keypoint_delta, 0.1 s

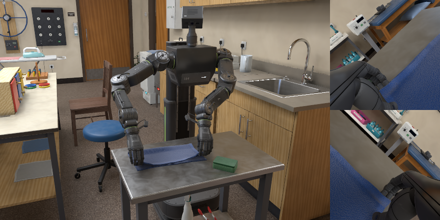R -114 590 1078, 0 100 0, 35 0 -94, 31, tips 12 17 105, 18 61 105, 4 61 105, -11 61 102, -23 63 92. L 162 590 1164, -14 99 -2, -11 0 99, 31, tips 13 -17 104, 18 -61 105, 3 -61 105, -10 -62 102, -23 -64 92. Camera 1420, 0 32 95, 100 0 0

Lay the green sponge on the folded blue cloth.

R489471477t500500500i500500500m500501500r500501500l500499500 L524471491499500497498501506t500500500i500500500m500500500r500500500l500501499
